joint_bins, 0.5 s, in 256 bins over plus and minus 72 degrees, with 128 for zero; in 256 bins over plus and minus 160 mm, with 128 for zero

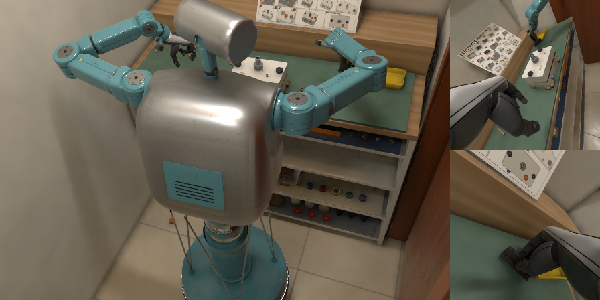R joints 94 40 -97 74 51 -67 79, 667 -321 866, 0 0 -100, 85 -53 0, 3, tips 15 38 125, 21 55 125, 4 58 127. L joints 107 82 -86 132 91 -61 12, 420 260 1003, -1 0 -100, -76 65 0, 28, tips 16 -17 125, 15 -76 126, 6 -43 74. Torso joints 252. Base. Camera -765 -413 1984, 60 29 -74, 32 -94 -10

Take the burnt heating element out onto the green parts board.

126 127 128 128 126 129 131 0 128 128 128 128 128 128 128 128 128 128 128 128 128 128 128 128 75 128 128 128 128 128 128 128 128 128 128 128 128 128
